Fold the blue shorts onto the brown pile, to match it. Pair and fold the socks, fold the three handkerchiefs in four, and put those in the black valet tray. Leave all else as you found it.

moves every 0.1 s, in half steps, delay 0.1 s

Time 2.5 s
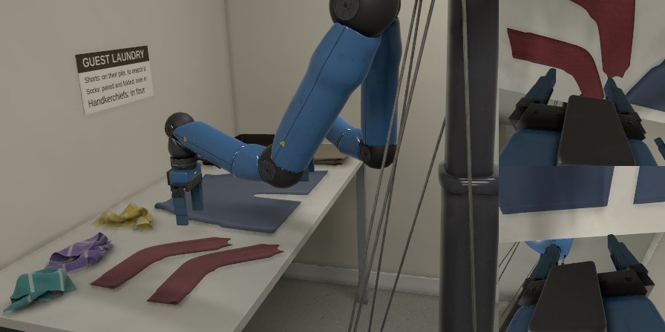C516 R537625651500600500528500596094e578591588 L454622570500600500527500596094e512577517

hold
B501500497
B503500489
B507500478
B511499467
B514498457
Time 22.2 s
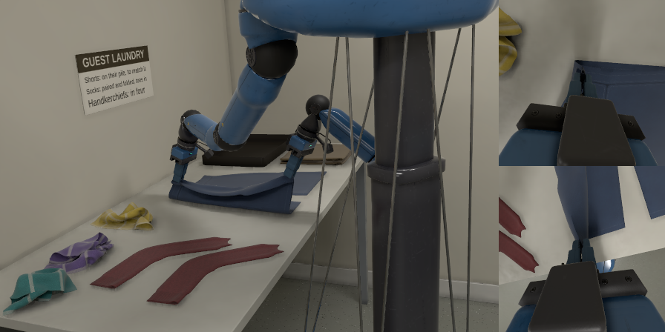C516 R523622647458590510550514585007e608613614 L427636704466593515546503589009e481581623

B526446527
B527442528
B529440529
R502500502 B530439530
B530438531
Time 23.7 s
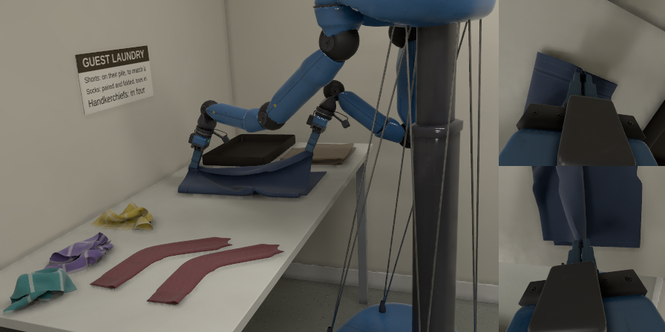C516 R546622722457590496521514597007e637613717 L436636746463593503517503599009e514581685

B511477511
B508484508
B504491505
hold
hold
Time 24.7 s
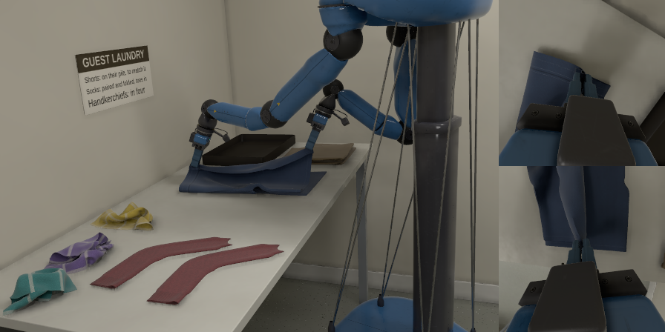C516 R547622729457590494518515597007e638613730 L436636750463593502514503599009e516581693

R519524510489504496500 L511510506494510511500
R525532513485504495500 L514514509493514516500
R526538517483502495500 L517516513491516518500
R524540519482504493500 L515516513490516519500
R521540520482504493500 L513516514490516519500
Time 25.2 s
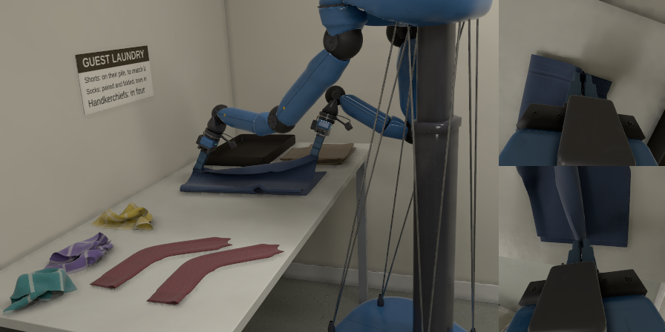C516 R552631733461590483521527594007e645613728 L440639752452587501524512596009e522585693

R515540521480502494500 L511518512490516519500
R512538520478500492500 L508518511489512517500
R510536520476496495500 L508518511489510515500
R508536521474494495500 L509516512486508513500
R508534521474496495500 L509516512486508513500
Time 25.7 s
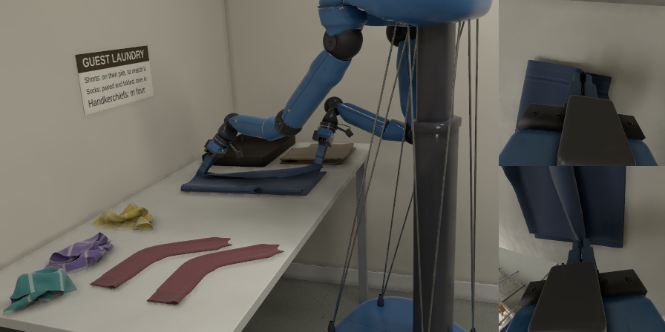C516 R556642739466587464523545586006e645612725 L443645755439579499533527590009e528589694

R508530519476496495500 L506514511488508513500
R508526517479496496500 L506514509488506511500
R505520513483496497500 L503510505491504508500
R504514509489498496500 L501506506495504505500
R503508504 L500504502
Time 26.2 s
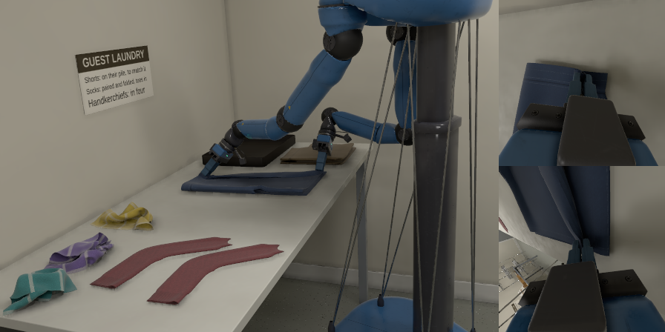C516 R557649743471579446522560577006e638613727 L444648758431572494535540585009e529586698

hold
hold
hold
hold
L500500500
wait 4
R500500500500498500517 L500500500500502500515
hold
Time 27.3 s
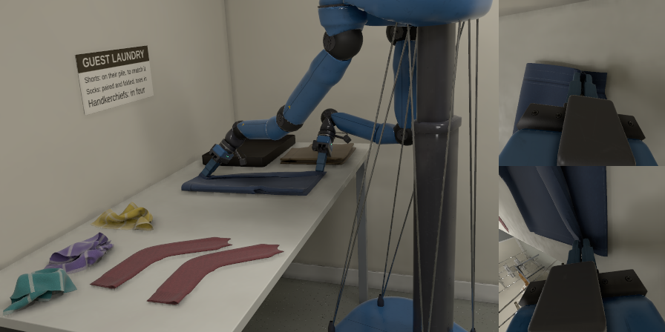C516 R557649743471579446522561576006e637613727 L444648758431572494535540585009e530586699

L500500500500500500500
hold
hold
hold
R500502502500500500517 L500500500500500500516
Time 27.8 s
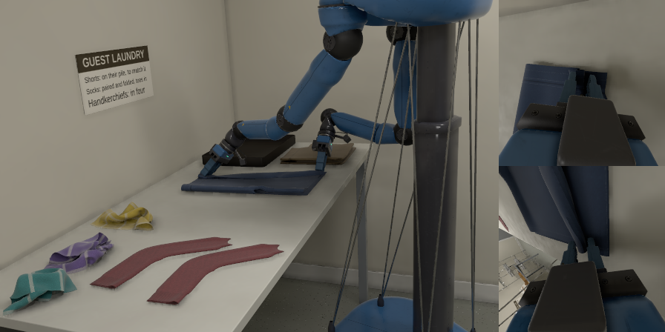C516 R557649743472579445522561576023e637613728 L444648758431572494535540584024e530586699

R502498502 L500498500
R502500502 L500498500
R500498500 L498496502
R500494500 L500494502
R503478505 L506480501
